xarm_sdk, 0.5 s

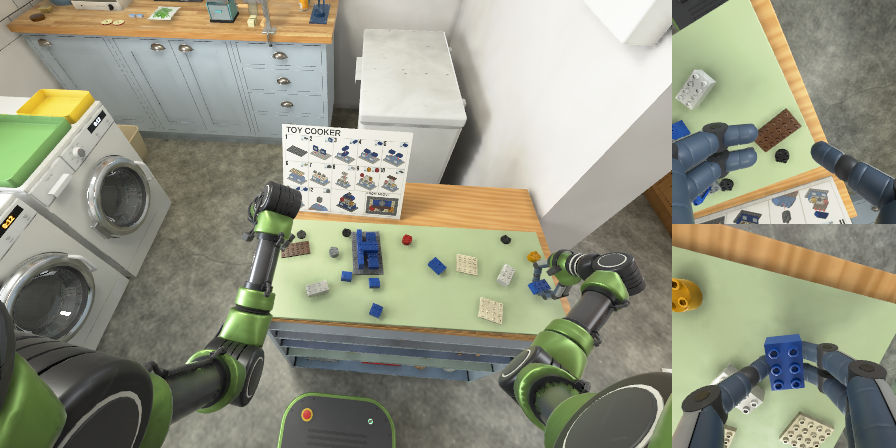R 510 -557 61, 0 1 -100, -94 -34 0, 21, tips 0 -18 146, 12 20 147, -12 20 147. L 543 225 151, 0 0 -100, 49 87 0, 44, tips 0 31 129, 12 -30 130, -12 -30 131. Base. Camera 105 4 898, 56 5 -83, 9 -100 0
right.set_servo_cartesian([510.4, -557.4, 61.5, -180.0, 0.3, -70.0])
right.set_gripper_position(138)
right.move_thumb(0.0, -17.8, 145.7)
right.move_index(11.5, 19.7, 146.9)
right.move_middle(-11.5, 20.0, 146.7)
left.set_servo_cartesian([542.8, 225.0, 150.7, -179.8, 0.0, 150.7])
left.set_gripper_position(294)
left.move_thumb(0.0, 31.1, 129.5)
left.move_index(11.5, -29.6, 130.4)
left.move_middle(-11.5, -29.7, 130.6)
base.move(0.0, 0.0, 0.0)

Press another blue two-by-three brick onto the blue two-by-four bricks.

right.set_servo_cartesian([550.8, -438.4, 80.7, -178.5, 2.4, -50.8])
right.set_gripper_position(38)
right.move_thumb(0.0, -8.4, 142.8)
right.move_index(11.5, 12.5, 144.5)
right.move_middle(-11.5, 12.9, 144.3)
left.set_servo_cartesian([542.8, 225.4, 150.6, -179.8, 0.1, 150.7])
left.set_gripper_position(296)
left.move_thumb(0.0, 31.3, 129.5)
left.move_index(11.5, -29.7, 130.3)
left.move_middle(-11.5, -29.6, 130.4)
base.move(0.0, 0.1, 0.0)
